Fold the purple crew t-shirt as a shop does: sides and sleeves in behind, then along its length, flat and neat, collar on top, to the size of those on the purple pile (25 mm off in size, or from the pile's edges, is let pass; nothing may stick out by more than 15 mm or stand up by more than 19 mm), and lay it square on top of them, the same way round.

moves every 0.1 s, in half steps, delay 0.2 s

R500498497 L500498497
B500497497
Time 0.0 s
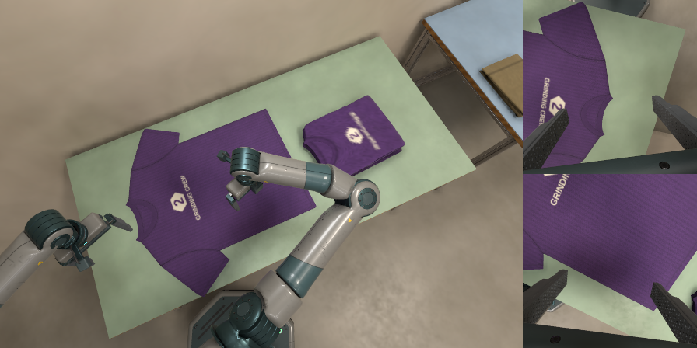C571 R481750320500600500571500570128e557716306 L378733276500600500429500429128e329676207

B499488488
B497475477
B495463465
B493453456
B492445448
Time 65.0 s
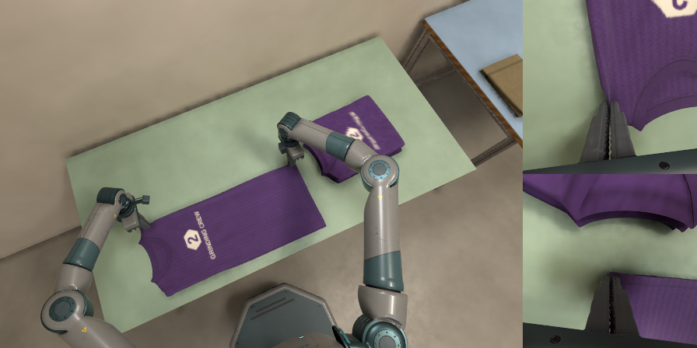C571 R518805366507599484540483410003e576716322 L374805303507599485540483410004e366716230

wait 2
R500498500500500500514 L498498501500500500514
R498496504500500500521 L498496504500500500520
R498494507501500502500 L497494508501500502500
R495490510504500502510 L498490510504500502510
R495484510505500503500 L496484511507500502500
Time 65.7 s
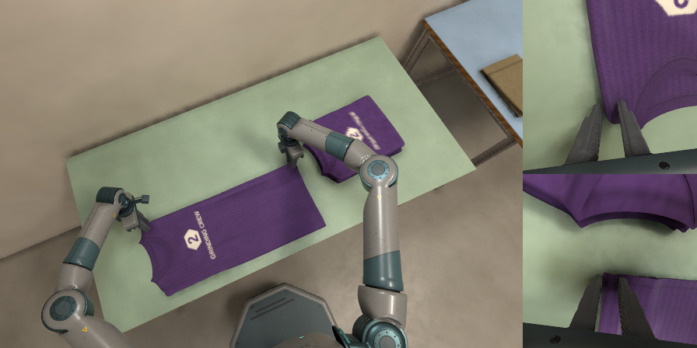C571 R518805367507599484539483410024e575717322 L374805303507599485540483410024e366716231

R495476510510500505506 L496478511511500504506
R497468508512500505500 L497468508512500505500
R497460505516500507500 L498462504516500507500
R498452501519500507500 L500452500518500509500
R503450497521500509500 L500448497521500509500
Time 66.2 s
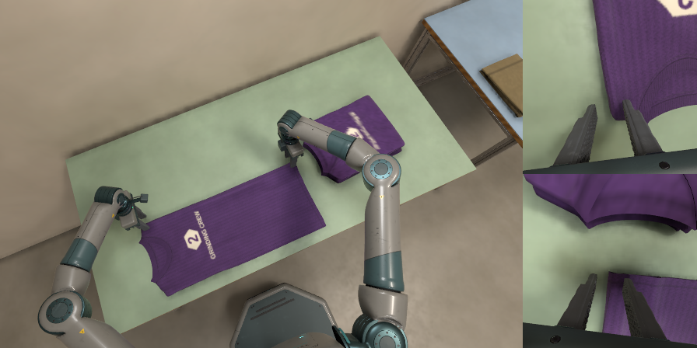C571 R517802369505599489540488409040e577715322 L373802306505599490540489409040e365714230

R502458496 L502458496
R502476496510500505500
L503490497504500502500
hold
R502498499 L502498499
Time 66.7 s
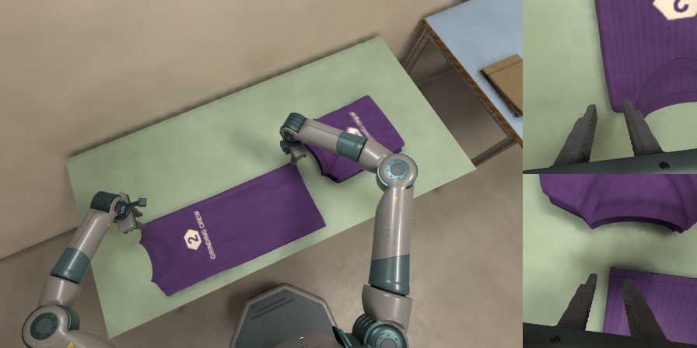C571 R517794369501600500540499408040e584709320 L373794305500600500540500409040e362709223

hold
hold
hold
R497492487500494500500 L510492502500494500500
R493486477500488500500 L522486505500488500500
R489478462500480500500 L533478508500482500500e515486521
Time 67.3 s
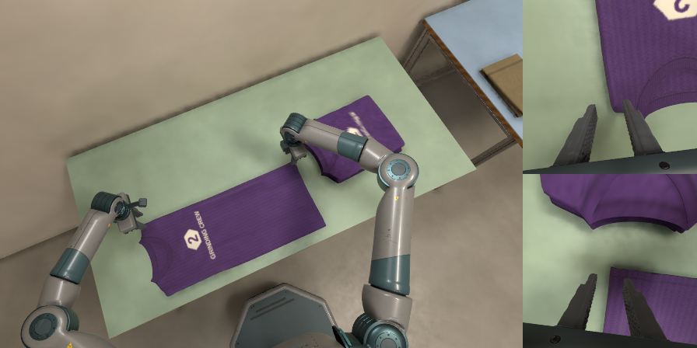C571 R517794369500600500540500408040e585709320 L373794305500600500540501409040e361708222

R487474454500476500500e503482497 L543474511500476500500e518480521
R482470445500472500500e500478497 L550470513500472500500
R479468439500470500500 L556468513500468500500
R476468431500466500500 L563466515500466500500
R473466426500462500505 L567466517500464500505
